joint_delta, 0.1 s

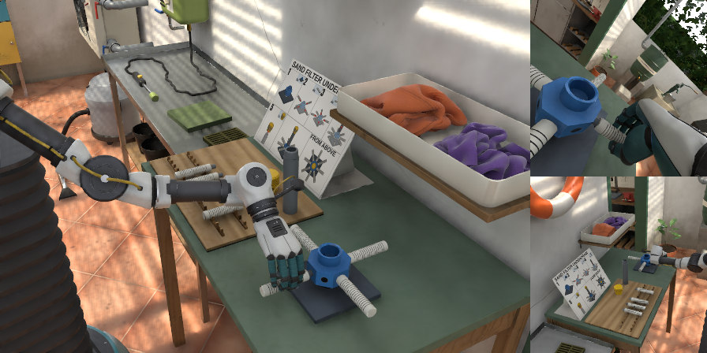R joints 33 36 41 -20 -75 86, 406 -708 67, -8 -20 -98, -21 -96 21, 18, tips 15 29 124, 22 62 126, 3 63 125, -13 62 121, -28 58 109. Torso joints 430. Base. Camera -170 -1293 832, 56 64 -53, 75 -66 -1

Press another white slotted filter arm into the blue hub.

R505499494497502500485t502522493i499487496m501494498r501496499l500500500 B500500500
